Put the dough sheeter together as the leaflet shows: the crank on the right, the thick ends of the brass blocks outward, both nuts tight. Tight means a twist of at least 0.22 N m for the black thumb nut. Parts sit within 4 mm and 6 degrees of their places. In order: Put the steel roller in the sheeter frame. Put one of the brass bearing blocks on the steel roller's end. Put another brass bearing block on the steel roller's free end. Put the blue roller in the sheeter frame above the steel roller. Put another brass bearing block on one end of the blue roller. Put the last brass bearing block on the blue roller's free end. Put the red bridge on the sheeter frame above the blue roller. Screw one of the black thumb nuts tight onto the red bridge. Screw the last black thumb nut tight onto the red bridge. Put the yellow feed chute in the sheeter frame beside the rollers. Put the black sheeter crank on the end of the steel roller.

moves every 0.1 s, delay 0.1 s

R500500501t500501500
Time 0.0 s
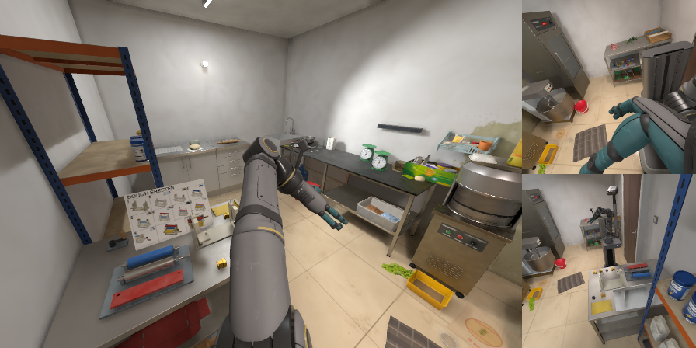C524 R541559342569553549533537413081t513490603i518589604m503589605e499555270 E468524

R501501508500497500500t500506501i500494501m500494500
R502502520499491499500t500511501i500489501m500488500
R503504534498485498500t500508501i500488501m500488500
R502506545498480497500t500505500i500496500m500495500
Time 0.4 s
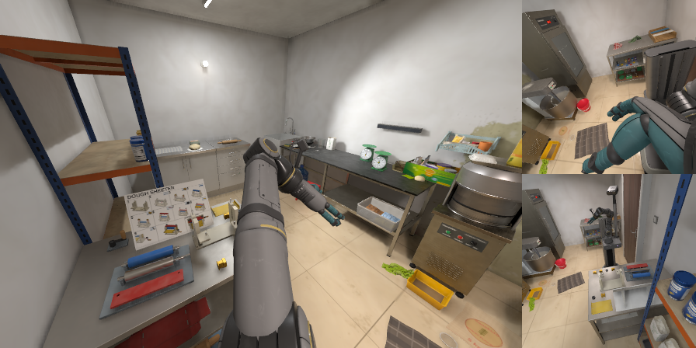C524 R541559346567553552538536415070t513498605i518580606m503581605e500554271 E468524

R501507551498478496500t500504500i500496500m500496500
R498507553498477496500t500504500m500497500
R496508553497477495500t500509501i500495500m500496500
R493509553497476495500t500502500i500499500m500499500
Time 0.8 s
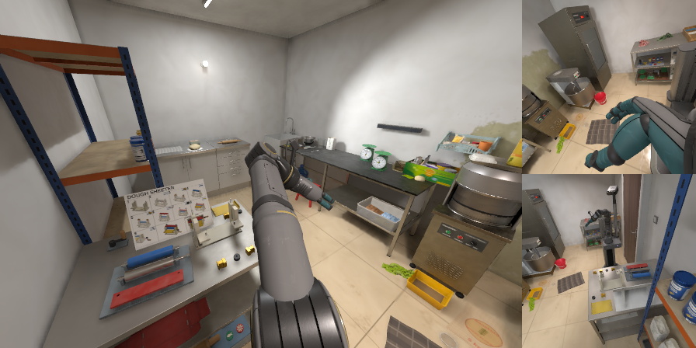C524 R541562363554553566560532426060t513503605i518575606m503575605e507553276 E468524

R488511553497476494500t500509500i500495500m500497500
R483512553496477494500t500498500i500501500m500501500
R477514552496477493500t500497500m500501500
R473515551496478492500m500501500e523509534
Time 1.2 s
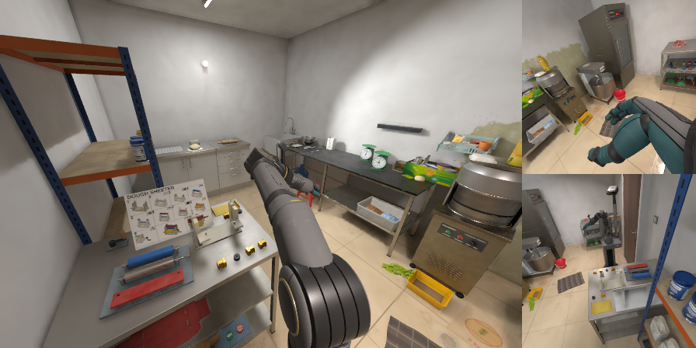C524 R536565382537553576580524444053t513508605i518572606m503574605e516553285 E468524

R468517548496478491500e517511533
R464519545496478491500e512513533
R460522543496478490500
R457524541496478490500
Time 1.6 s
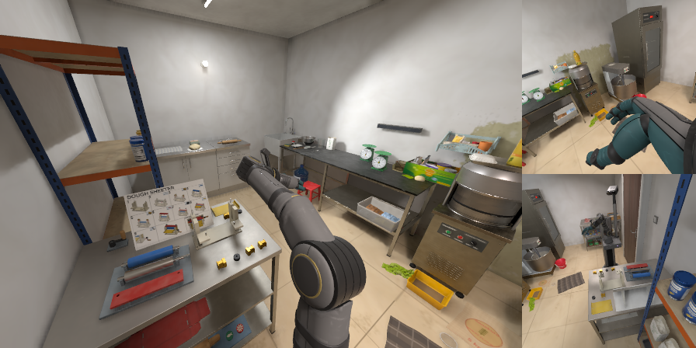C524 R525572398522554581593512466057t513504605i518574606m503575605e523557297 E468524

R454525538496479489500
R452526534496479489500
R450527530496479489500
R448527527497479489500
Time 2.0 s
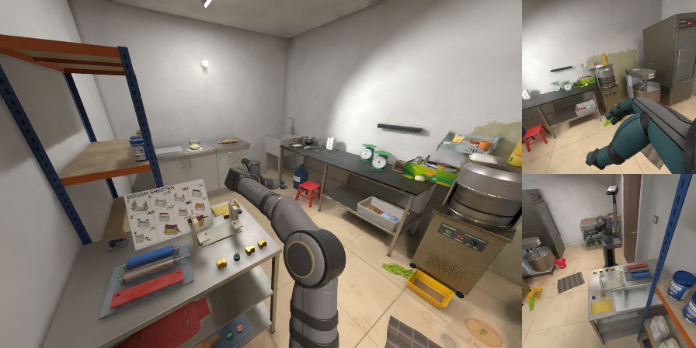C524 R508580411509557582600498490057t513504605i518574606m503575605e522562308 E468524

R446528523497479489500
R444529520497479488500
R443529516497480488500
R442530514497480487500
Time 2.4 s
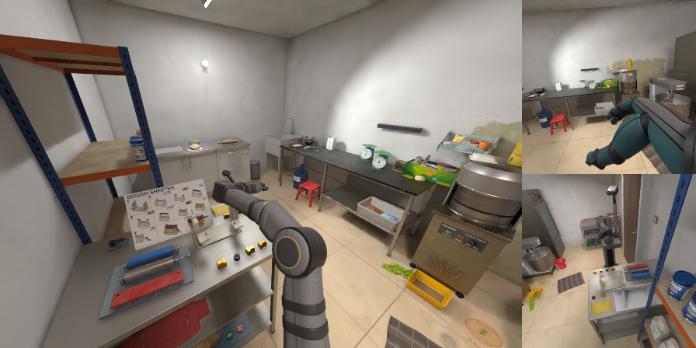C524 R489590419497560580597484516057t513504605i518574606m503575605e518567316 E468524

R442530510498480488500
R442531507498480487500e483517516
R442531502498480487500e483517514
R441532499498480487500
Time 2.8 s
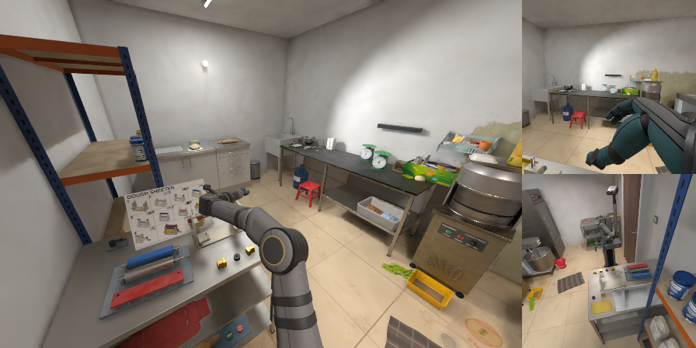C524 R468601422488564576587470538057t513504605i518574606m503575605e511573322 E468524

R441532496498480487500
R442532493499480487500
R443532490499480487500
R444532487499480487500
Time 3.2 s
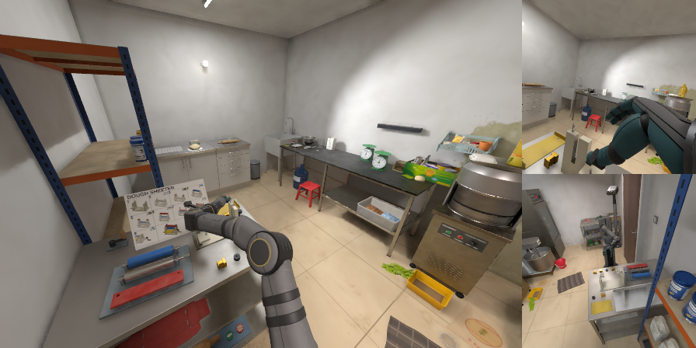C524 R447613421481568571570458558057t513504605i518574606m503575605e504579326 E468524

R445533484500481487500
R446533480500481487500
R447534477500481487500
R449534474500481487500e482516501
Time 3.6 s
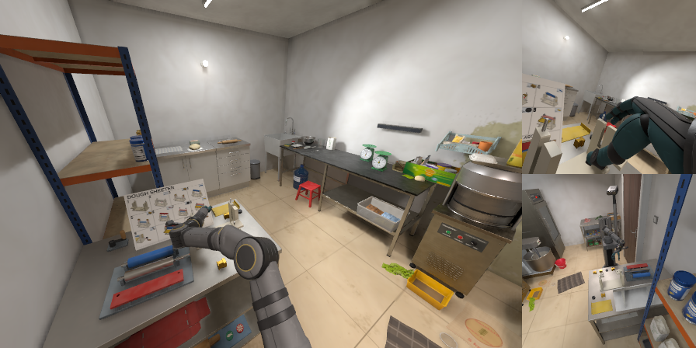C524 R428625414477572566547449572057t513504605i518574606m503575605e496585327 E468524

R451535472501480487500
R452535470501480487500
R453534469501480486500
R454534468501481486500
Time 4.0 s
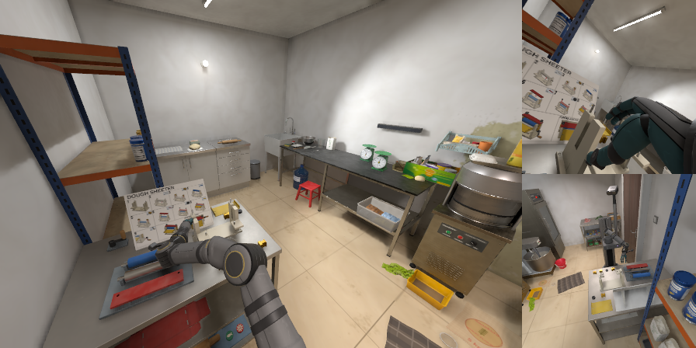C524 R410637404474575561520443579057t513504605i518574606m503575605e489590327 E468524

R455535467501481486500
R455535466501481487500
R455534465501481487500
R456535464502481487500
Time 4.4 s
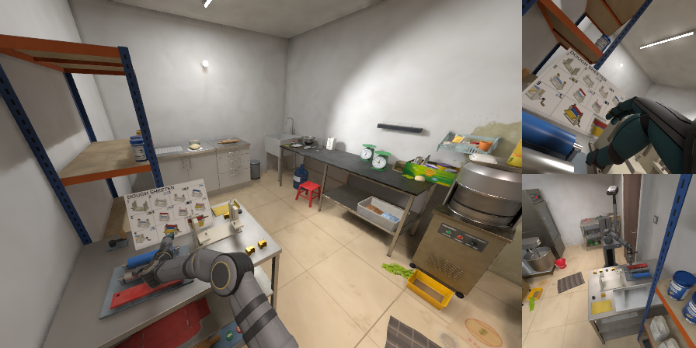C524 R394650393474579556491441580057t513504605i518574606m503575605e481596325 E468524

R460532467502482488500
R467527472501485490500
R478517481501490493500e490515495
R489508490
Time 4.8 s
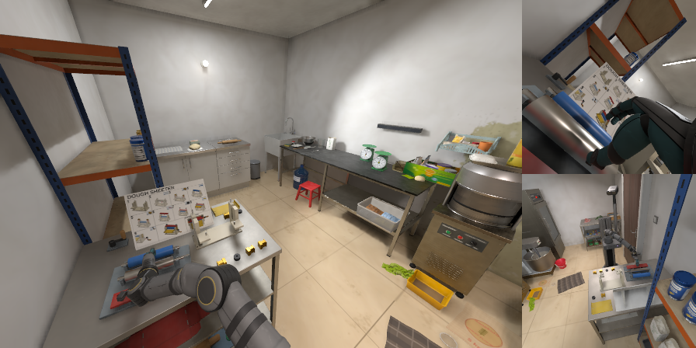C524 R380661381475582552467442575057t513504605i518574606m503575605e473603321 E468524

R497502497500498499500
hold
hold
hold
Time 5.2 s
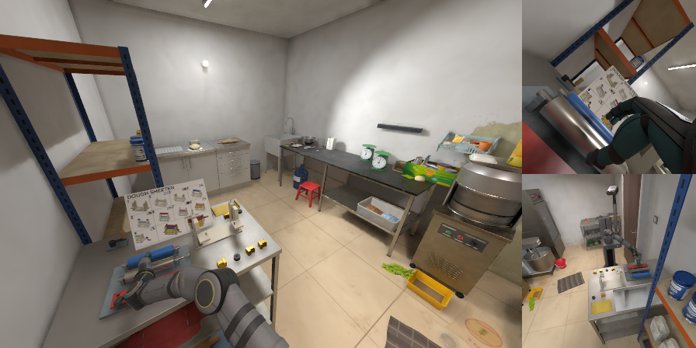C524 R378662380475582551464443574057t513504605i518574606m503575605e472605321 E468524

hold
hold
R502498501
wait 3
R500501501
R499506505
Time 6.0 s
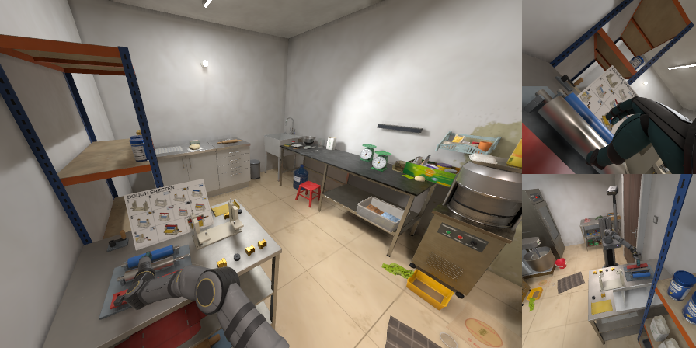C524 R379662380475582551464443574057t513504605i518574606m503575605e472605321 E468524

R497513510
R495520515
R493524517501500500500
R494523516
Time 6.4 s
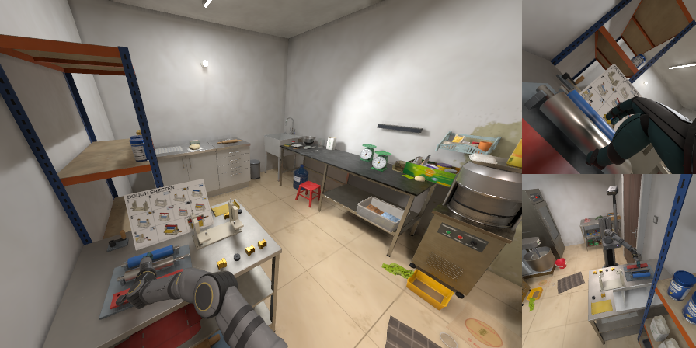C524 R378666382475582551464443574057t513504605i518574606m503575605e470610320 E468524

R495519512
R498511508
hold
hold
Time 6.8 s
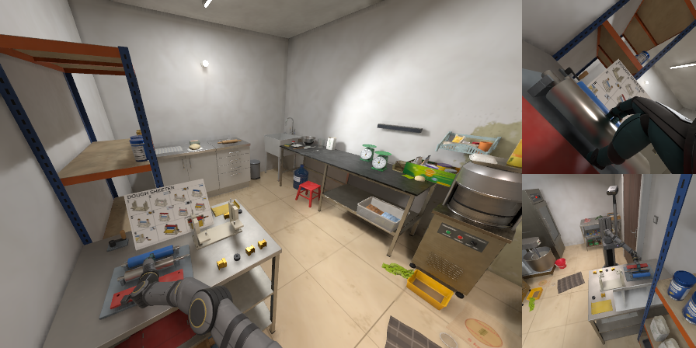C524 R376673387475582552464442573057t513504605i518574606m503575605e467620317 E468524

hold
Rt500500499i500498500m500497500
Rt500503500i500496500m500495500
Rt500504500m500495500
Rt500505500i500496500m500495500
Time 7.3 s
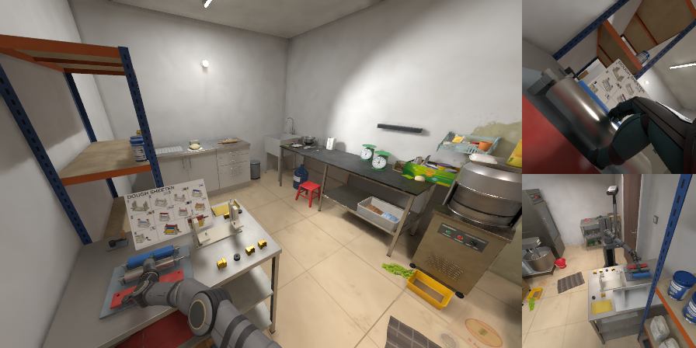C524 R376673387475582552464442573054t513506605i518572606m503572605e467620317 E468524

Ri500496500m500495500
Rt500504500i500496500m500495500
Rt500504500i500495500m500495500
Rt500504500i500495500m500500499
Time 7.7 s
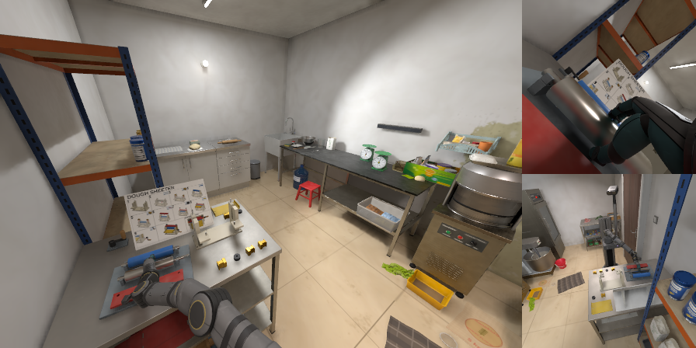C524 R376673387475582552464442573044t513511605i518567606m504567605e467620317 E468524

Rt500504500i500499500m500501500
Rt500512499i500492499m500495499
Rt502524494i500484496m500489498
Rt503533489i499476493m500485496
hold
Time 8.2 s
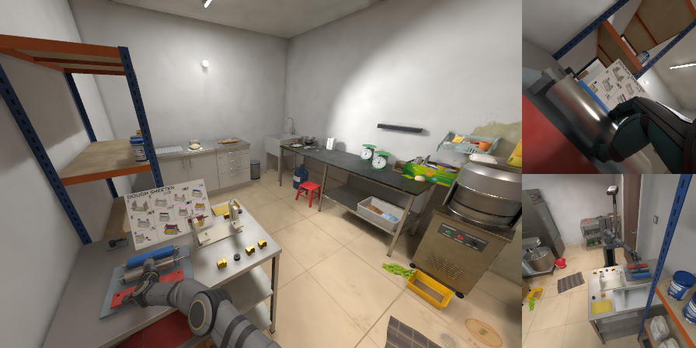C524 R376673387475582552464442573038t513514605i518565605m503565605e467620317 E468524

Rt503534488i499476493m500485496
R501497500
R501490500
R501481500
R501472500
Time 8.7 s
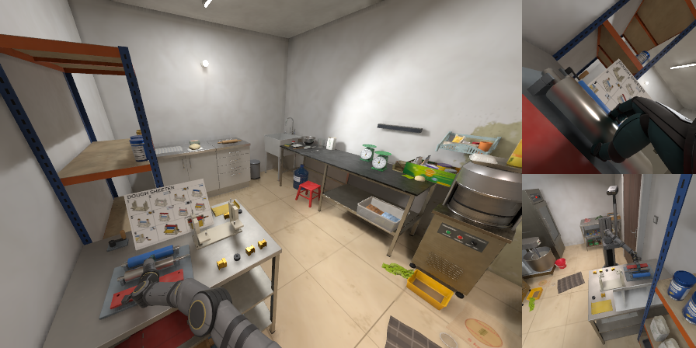C524 R376673387475582552463442573037t513514605i517563605m503564605e467620317 E468524

R501468499
R502475500t503537487i500480494m501489497
R502484499
R502491499
